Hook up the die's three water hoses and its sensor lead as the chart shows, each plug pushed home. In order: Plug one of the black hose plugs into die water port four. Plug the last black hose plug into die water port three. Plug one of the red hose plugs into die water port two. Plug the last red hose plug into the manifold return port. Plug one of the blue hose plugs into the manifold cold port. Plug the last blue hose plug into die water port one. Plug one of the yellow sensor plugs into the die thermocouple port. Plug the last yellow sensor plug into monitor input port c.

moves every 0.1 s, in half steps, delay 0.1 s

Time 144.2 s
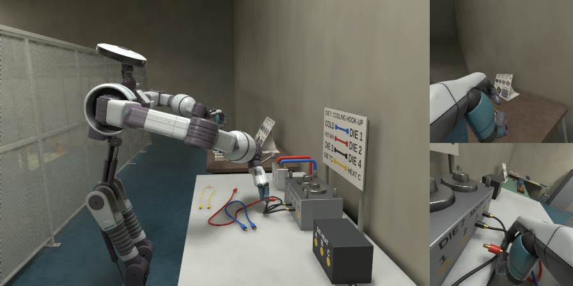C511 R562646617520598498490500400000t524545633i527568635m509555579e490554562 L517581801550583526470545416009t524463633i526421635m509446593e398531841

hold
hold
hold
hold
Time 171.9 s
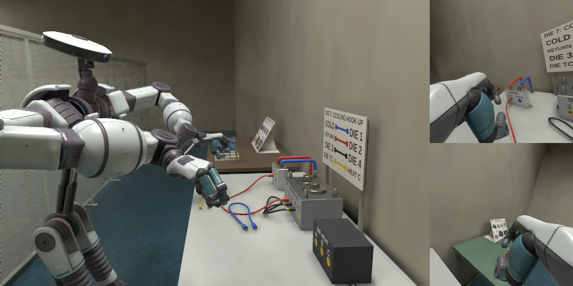C511 R506580439551582475531455416009t524538634i526579636m509554593e388529396 L516599662552584510446543428010t524463633i526420635m509446593e422521729

L532548394495524505500e591500445
L532550394494526510500e576518451
L532552394493526514500e557556464
L532550396492524517500e549558466
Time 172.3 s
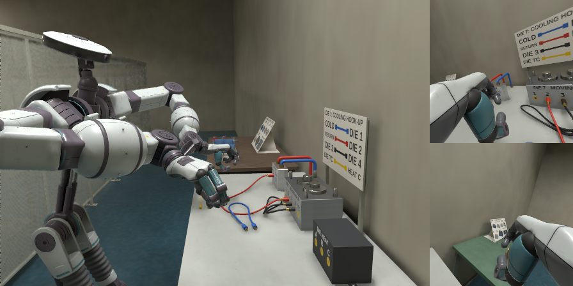C511 R506580439551583475532456416009t524538634i526579636m509554593e389530396 L523611636548588499430537439010t524463633i526420635m509446593e441522718

L530550397491524519500e555534456
L534546396489524522500e558510447
L534550394490524523500e561506442
L536548393492526525500e562504438
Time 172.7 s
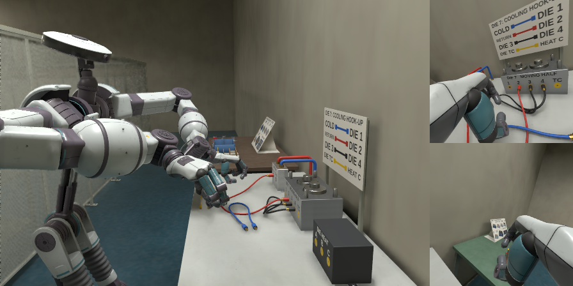C511 R506580439551583475532456416009t524538634i526579636m509554593e389530396 L529622614534593487417523449010t524463633i526420635m509446593e454530709

L534552394493526527500e562506432
L534550394495526526500e559506428
L534550396494526524500e557506420
L532556402496526524500e554510421
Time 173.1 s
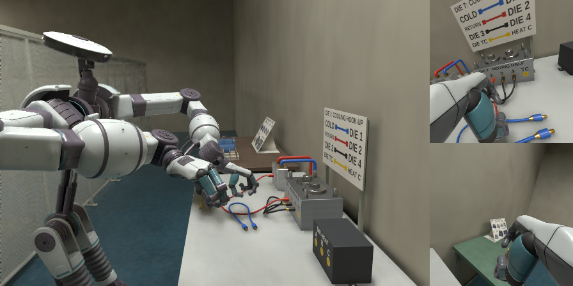C511 R506580439551583475532456416009t524538634i526579636m509554593e388530396 L535633592513597479407505465010t524463633i526420635m509446593e467531694

L528566420498526523500e545518428
L520568445499524519500e533522446
L512562476499518513500e516522469
L504546499500512506500e505520488
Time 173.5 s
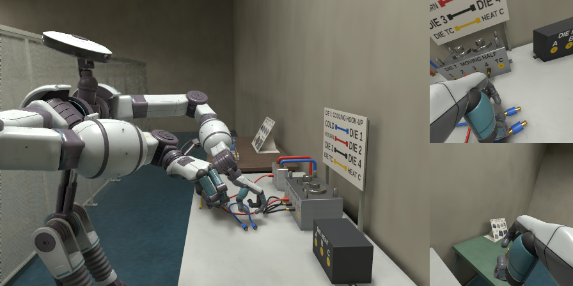C511 R506580438551583475532456416009t524538634i526579636m509554593e388530396 L539647576494597478402490481010t524463633i526420635m509446593e477534679

L502522506
L499506504
hold
L502498501500500500500
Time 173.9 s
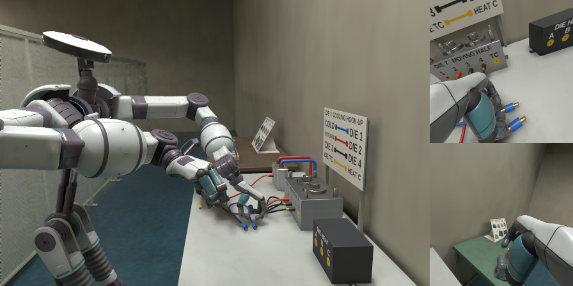C511 R506580439551583475532456416009t524538634i526579636m509554593e388530396 L539651577492597478402488485010t524463633i526420635m509446593e478537677

hold
hold
L502506501
L507514502500502500500
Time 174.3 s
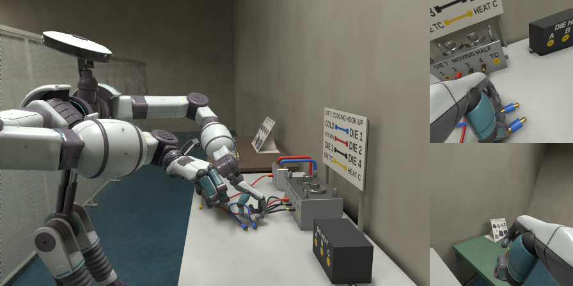C511 R506580439551583476532456416009t524538634i526579636m509554593e388530396 L539651577492597478402488485010t524463633i526420635m509446593e478537677

L507524502
L502530501
L500528500
L500520500
